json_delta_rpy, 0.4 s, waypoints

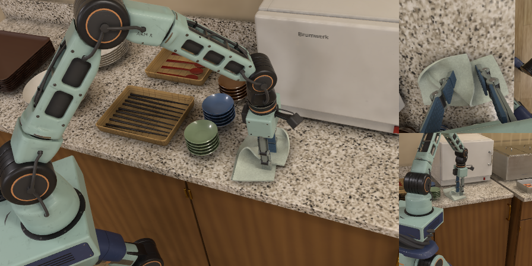R 569 6 853, 5 6 -100, -63 -77 -8, 47. Camera 262 -741 1734, 13 71 -69, 93 -33 -16

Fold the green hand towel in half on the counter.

{"arm": {"position": {"x": 0.1, "y": 0.1, "z": -0.3}, "rotation": {"roll": 0.1, "pitch": -0.1, "yaw": 0.4}, "grip": 0.05}}
